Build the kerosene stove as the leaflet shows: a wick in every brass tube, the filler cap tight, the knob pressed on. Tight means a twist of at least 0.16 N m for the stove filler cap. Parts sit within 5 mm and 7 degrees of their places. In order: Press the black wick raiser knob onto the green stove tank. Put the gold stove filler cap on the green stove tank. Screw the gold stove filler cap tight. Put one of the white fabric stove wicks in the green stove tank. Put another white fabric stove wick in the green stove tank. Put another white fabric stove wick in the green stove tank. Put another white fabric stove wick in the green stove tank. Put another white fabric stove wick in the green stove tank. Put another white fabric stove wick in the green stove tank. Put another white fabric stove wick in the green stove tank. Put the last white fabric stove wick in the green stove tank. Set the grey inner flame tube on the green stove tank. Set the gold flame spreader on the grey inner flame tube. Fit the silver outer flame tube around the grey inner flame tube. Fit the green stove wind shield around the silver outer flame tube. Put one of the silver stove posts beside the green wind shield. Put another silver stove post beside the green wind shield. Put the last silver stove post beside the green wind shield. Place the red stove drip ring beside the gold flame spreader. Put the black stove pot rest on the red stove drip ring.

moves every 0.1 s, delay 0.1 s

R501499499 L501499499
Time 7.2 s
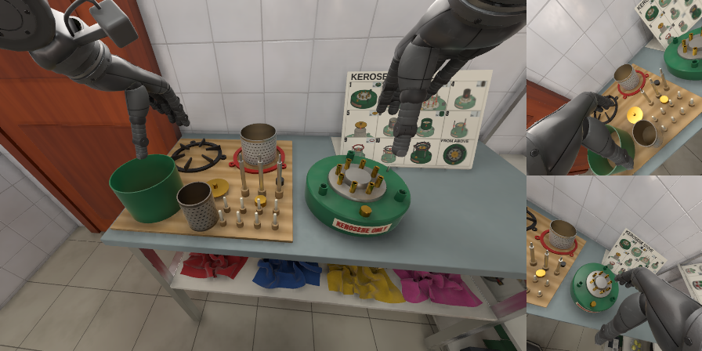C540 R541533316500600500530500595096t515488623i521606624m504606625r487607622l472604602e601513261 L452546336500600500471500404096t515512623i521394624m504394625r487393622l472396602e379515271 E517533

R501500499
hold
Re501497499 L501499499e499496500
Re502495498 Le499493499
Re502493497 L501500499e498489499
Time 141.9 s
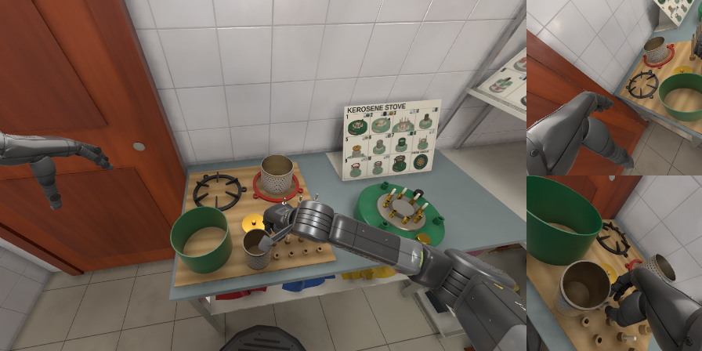C545 R508639329500600500449500586015t515532624i524562625m506562626r490540566l479539559e595604285 L403581326500600500466500406096t515512623i521394624m504394625r487393622l472396602e368583252 E505545

hold
hold
hold
R500504499
R500509499501499500500
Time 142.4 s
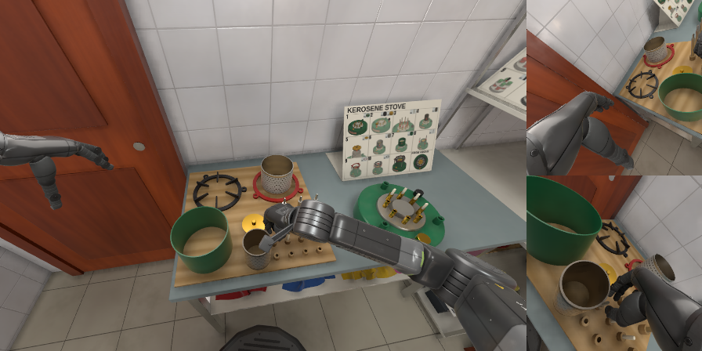C545 R508638329500600500449500586015t515532624i524562625m506562626r490540566l479539559e595604285 L403581326500600500466500406096t515512623i521394624m504394625r487393622l472396602e368583252 E505545

R500513499
R501512500
hold
R501503500t500503500i500497500m500497500
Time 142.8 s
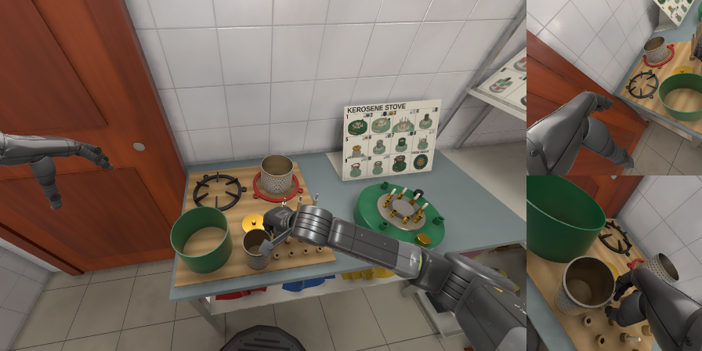C545 R508642329500600500448500585015t515532624i524562625m506562626r490540566l479539559e595606283 L403581326500600500466500406096t515512623i521394624m504394625r487393622l472396602e368583252 E505545

Rt500505500i500495500m500494500
Rt500505500i500494500
Rt500505500i500494500m500494500
Rt500505500i500494500m500494500
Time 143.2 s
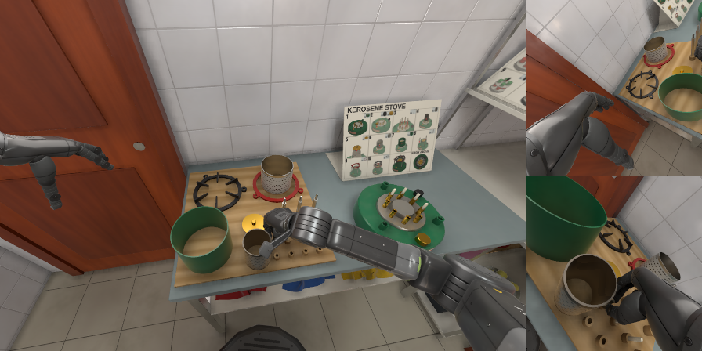C545 R508643329500600500448500585006t515536624i524557626m506557626r490540566l479539559e595606283 L403581326500600500466500406096t515512623i521394624m504394625r487393622l472396602e368583252 E505545

Rt500504500i500495500
R501497500t500502499i499498499m500498499
R501488500t500506498i499498499m500498498r500501499l500501499
R502475500m500497498r500500497l501500497
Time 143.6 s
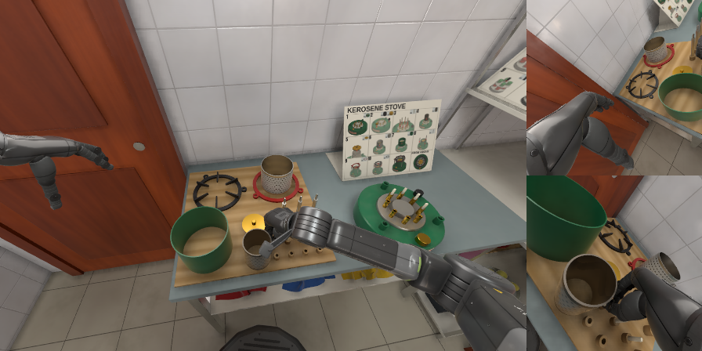C545 R508643329500600500448500585000t515538625i524552626m506553626r490540566l479539559e595606283 L403581326500600500466500406096t515512623i521394624m504394625r487393622l472396602e368583252 E505545

R506462501i499497499l501500497
R513456503r500500497l501500497
R526458507500503500500l500501498e517476506
R539465510499506500500e526476498
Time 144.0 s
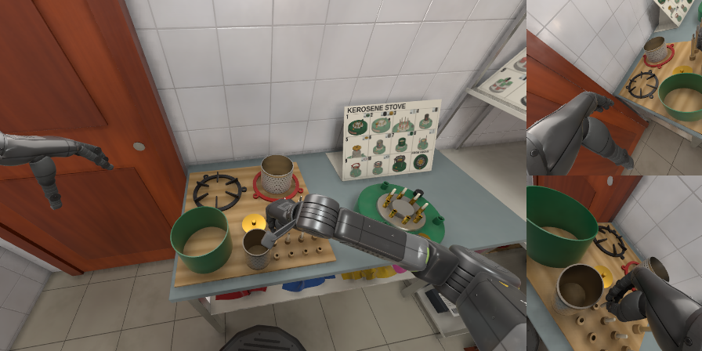C545 R510631329500600501448499585000t515539624i524552626m506553626r491540562l479539556e597602286 L403581326500600500466500406096t515512623i521394624m504394625r487393622l472396602e368583252 E505545

R553475514499509500500r499501499e535477487
R564482517500511500500
R569487519500512500500
R571489519500511500500
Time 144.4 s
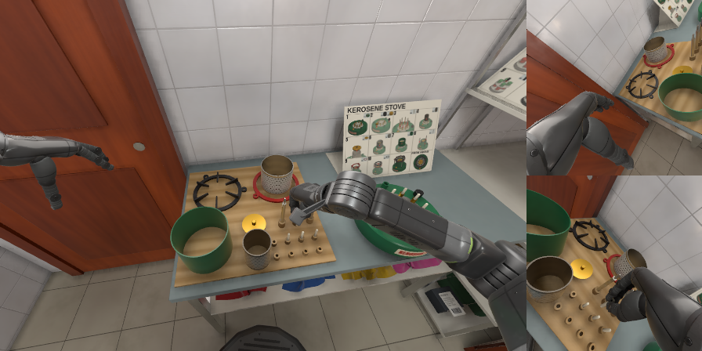C545 R527621334500600500457500590000t515539624i523552626m506553626r490541561l479540555e608593282 L403581326500600500466500406096t515512623i521394624m504394625r487393622l472396602e368583252 E505545

R571489519500511500500
R571489519500511500500
R570489519500511500500
R571489520500511500500
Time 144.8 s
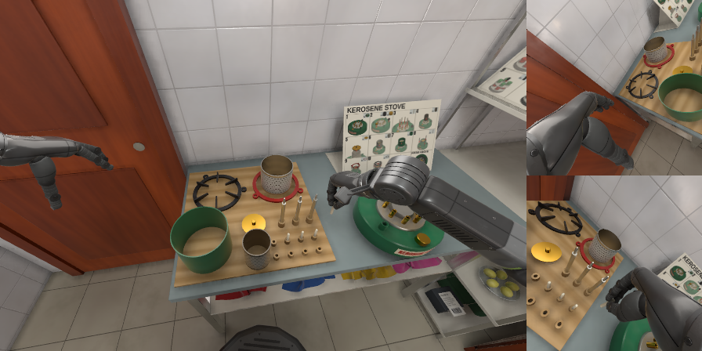C545 R550617341500600500469500595000t515539624i523552626m506553626r490541561l479540555e621585270 L403581326500600501466501406096t515512623i521394624m504394625r487393622l472396602e368583252 E505545

R571489519500511500500
R570489519500511500500r500501499l500500499e515480481
R565490517500510500500
R557492515500509500500t500506498m500496498r500501499
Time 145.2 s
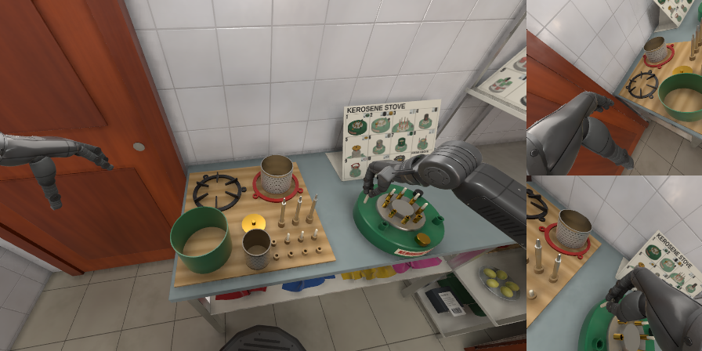C545 R580613349500600500485500599000t515539624i523552626m506553626r490541561l479540555e628578261 L403581326500600500466500406096t515512623i521394624m504394625r487393622l472396602e368583252 E505545

R543499512500507499500t500507498i499496499r500500499
R530507509501505499500l500501499
R516516505r500501499
R508520502t500504499i500497499m499497499
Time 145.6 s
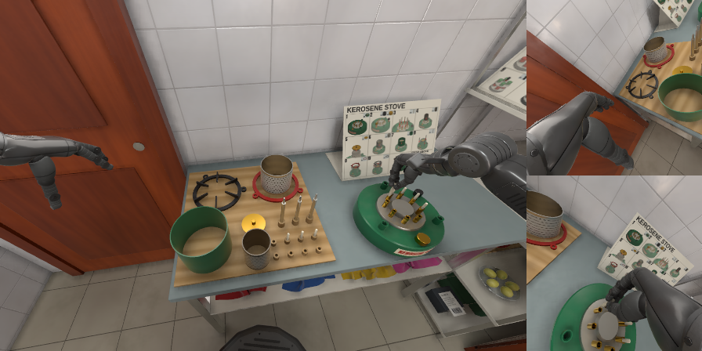C545 R597612354500600500494500600000t515540624i523552626m507552625r490541559l478540554e630575259 L403581326500600501466500406096t515512623i521394624m504394625r487393622l472396602e368583252 E505545

R502515500l501500500
Rr500499501l501499501
hold
hold
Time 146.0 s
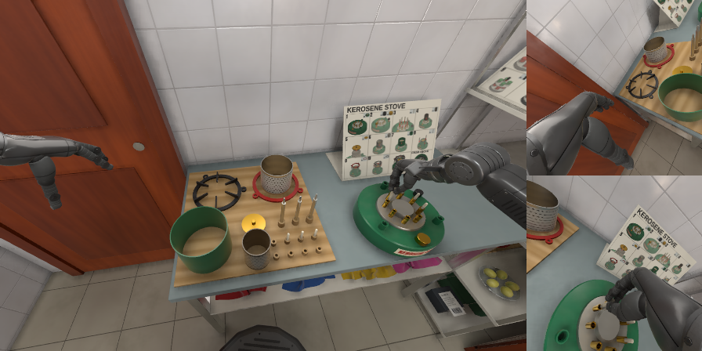C545 R599617355500600501495499600000t515539625i524551626m506552626r490542559l479541554e630576258 L403581326500600500466500406096t515512623i521394624m504394625r487393622l472396602e368583252 E505545

hold
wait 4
R500501499501500501500
R500502497503500503500
R501504496504500503500
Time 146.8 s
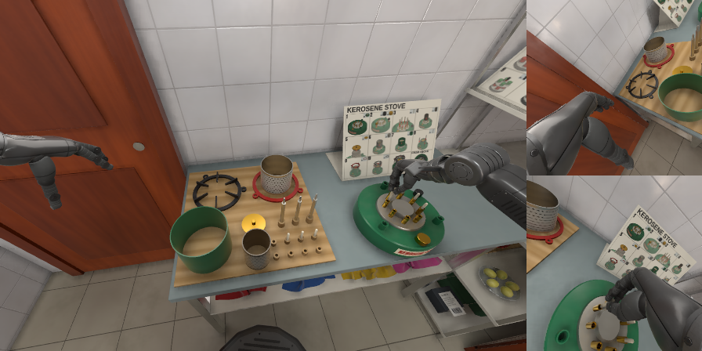C545 R599617355500600501495499600000t515539625i524551626m506552626r490541560l479540554e630576257 L403581326500600500466500406096t515512623i521394624m504394625r487393622l472396602e368583252 E505545

R501505497503500502500
R501506499
R500506500
R500506500
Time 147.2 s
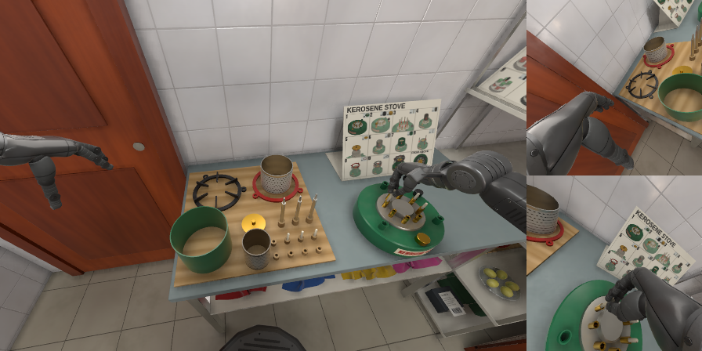C545 R599619354497600505495495600000t515539625i524551626m506552626r490541560l479540554e631576255 L403581326500600501466500406096t515512623i521394624m504394625r487393622l472396602e368583252 E505545

R500506500
R500506500
R500506500
R500506499
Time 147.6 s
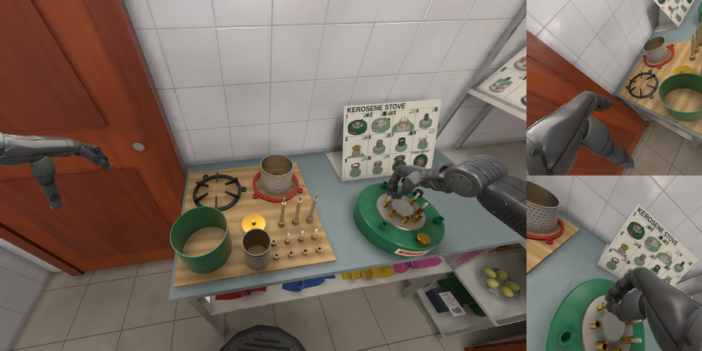C545 R599622354497600505495495600000t515539625i524551626m506552626r490541560l479540554e631577254 L403581326500600500466500406096t515512623i521394624m504394625r487393622l472396602e368583252 E505545

R500506499
R500506500
R500506500
R500506500
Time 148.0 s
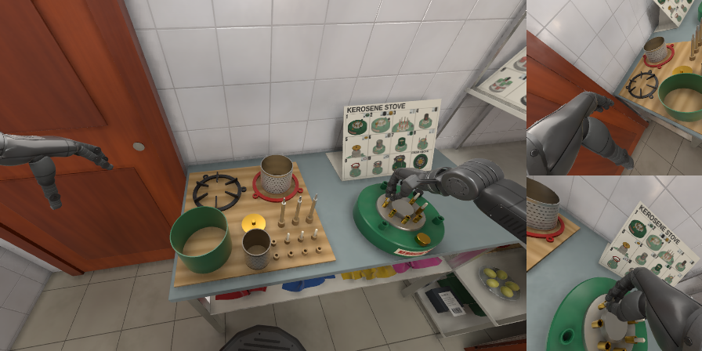C545 R599624354497600505495495600000t515539625i524551626m506552626r490541560l479540554e631578254 L403581326500600500466500406096t515512623i521394624m504394625r487393622l472396602e368583252 E505545

R500505500
hold
hold
hold
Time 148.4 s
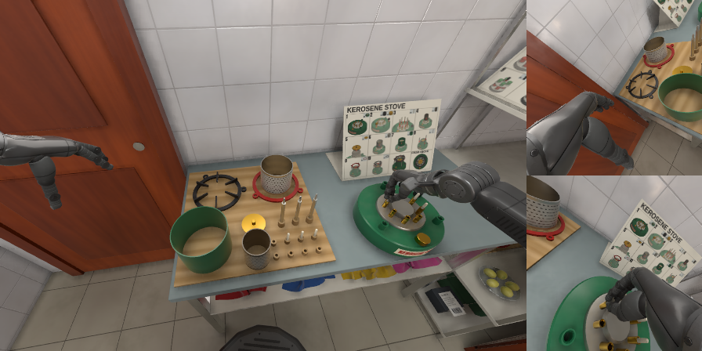C545 R599626354497600505495495600000t515540624i524551626m506552626r490541560l479540554e631578254 L403581326500600500466500406096t515512623i521394624m504394625r487393622l472396602e368583252 E505545

Ri499498499
Rt500502499i499501499m500501499r500500502l500500501
Rt500496500i500507501m501506500r500498503l500499504
Rt500493500i501511501m501509500r500498504
Rt500492500i501509500m500509500r500499503l500499504
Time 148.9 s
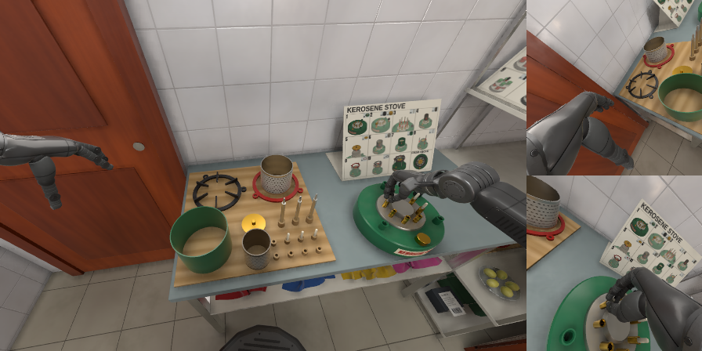C545 R599626354497600505495495600000t515539624i524554625m506554625r490541562l479540556e631578254 L403581326500600500466500406096t515512623i521394624m504394625r487393622l472396602e368583252 E505545

Rt500495500i500505499m500506500r500500502
Ri499501499m500502500
Rr500501501
R501498500r500501501
R501488500
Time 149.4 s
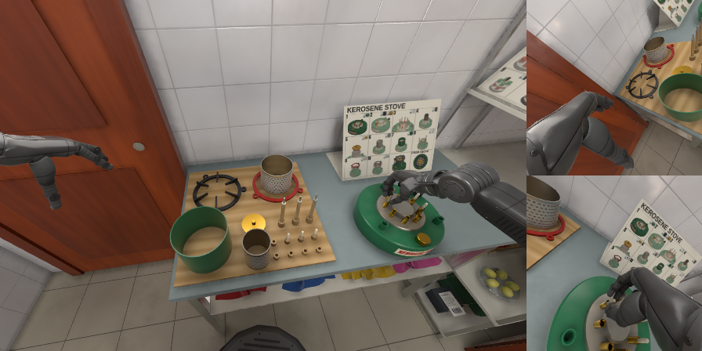C545 R599626354497600505495495600015t515532624i524562625m506562625r490540565l478539560e631578254 L403581326500600500466500406096t515512623i521394624m504394625r487393622l472396602e368583252 E505545

R500477499
R496473498
R489478497500499500500
R477487494500497500500
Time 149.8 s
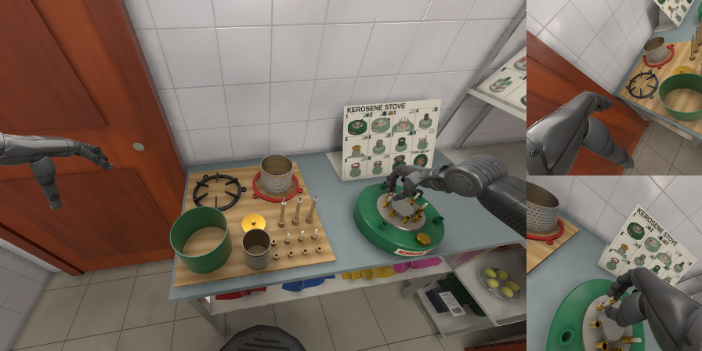C545 R599620353497600505495495600016t515531624i523562625m506562625r490540566l478539560e631576254 L403581326500600500466500406096t515512623i521394624m504394625r487393622l472396602e368583252 E505545

R464496490499495500500
R450502486499493499500
R438504483499491499500
R431503481499490499500e488513520
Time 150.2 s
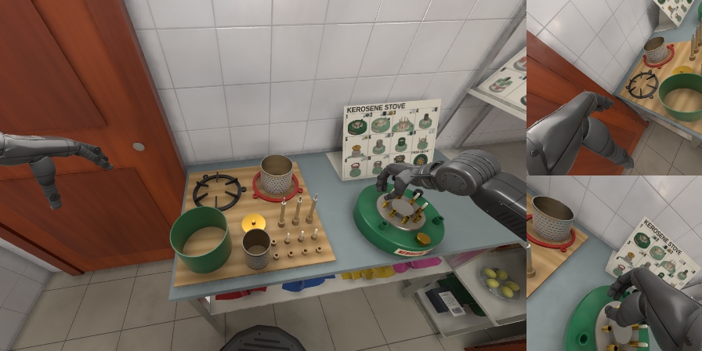C545 R587617350497600504490496599016t515531624i523562625m506562625r490540566l478539560e630578256 L403581326500600500466500406096t515512623i521394624m504394625r487393622l472396602e368583252 E505545

R428503480498490500500
R428503480498490500500
R428504480499490499500
R429504480499490499500
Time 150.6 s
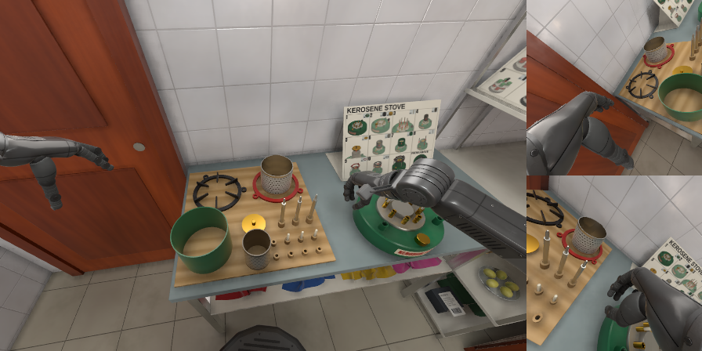C545 R561619343498600502477498597016t515531624i523562625m506562625r490540566l478539560e625584265 L403581326500600500466500406096t515512623i521394624m504394625r487393622l472396602e368584252 E505545

R429503480499490499500
R433503481498490500500
R438504482499491500500e463516533
R452510486499493500500
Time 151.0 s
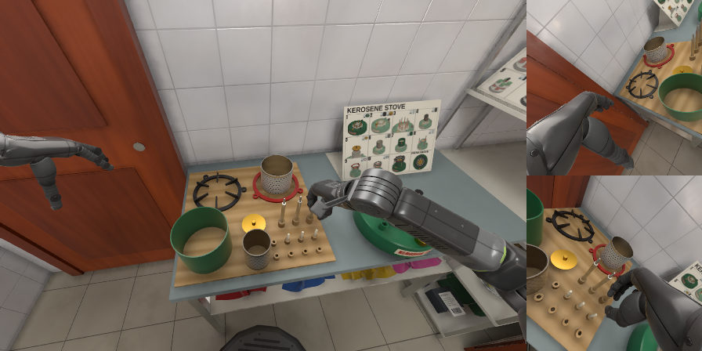C545 R537621336499600501466499594016t515531624i523562625m506562625r490540566l478539560e612593278 L403581326500600500466500406096t515512623i521394624m504394625r487393622l472396602e368584252 E505545

R465517490499495500500
R481528494
R491537497500499500500
R499537498
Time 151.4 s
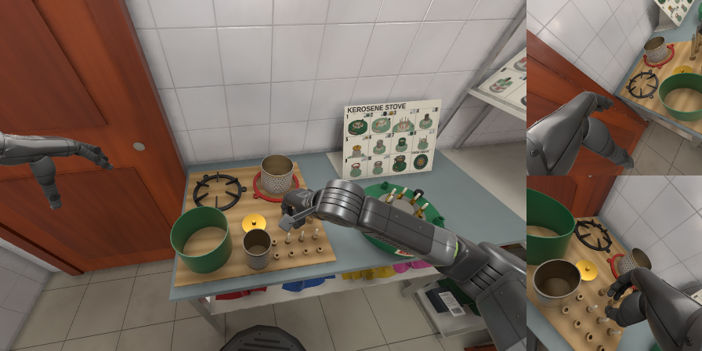C545 R519626331500600499458501591016t515531624i523562625m506562625r490540566l478539560e603598284 L403581326500600500466500406096t515512623i521394624m504394625r487393622l472396602e368583252 E505545

R500529499
R501516499
hold
hold
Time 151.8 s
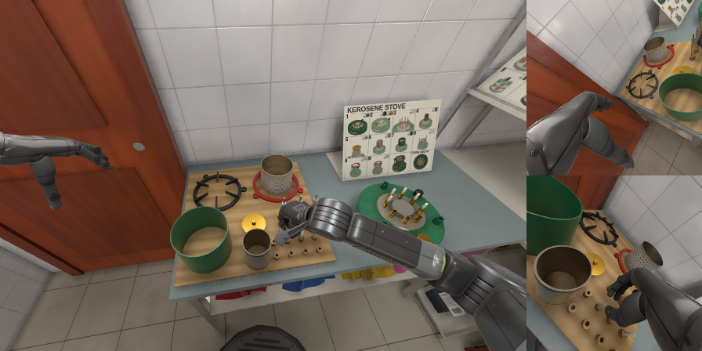C545 R518638331500600499458501591016t515531624i523562625m506562625r490540566l478539560e602603280 L403581326500600501466500406096t515512623i521394624m504394625r487393622l472396602e368583252 E505545

R501499500
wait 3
R502499500
hold
hold
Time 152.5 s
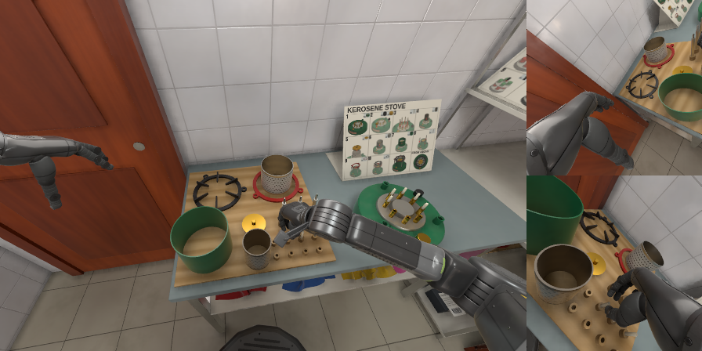C545 R518638331500600499458500591016t515531624i523562625m506562625r490540566l478539560e602603280 L403581326500600500466500406096t515512623i521394624m504394625r487393622l472396602e368583252 E505545

hold
R502505500
R502510500501499500500
R502513499
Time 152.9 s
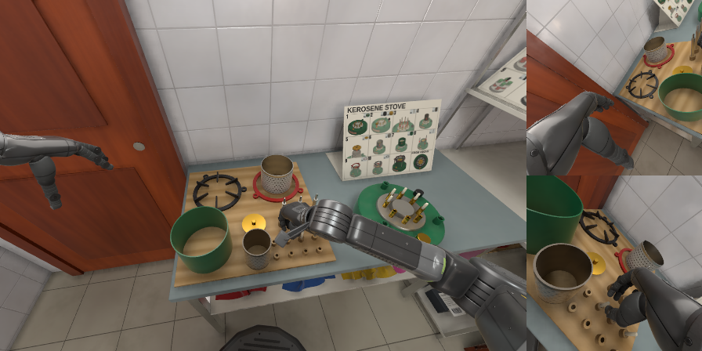C545 R519639331500600500458500591016t515531624i523562625m506562625r490540566l478539560e602603280 L403581326500600500466500406096t515512623i521394624m504394625r487393622l472396602e368583252 E505545

R501511500
R501508500
Rt500503500i500498500m500497500
Rt500505500i500496500m500495500
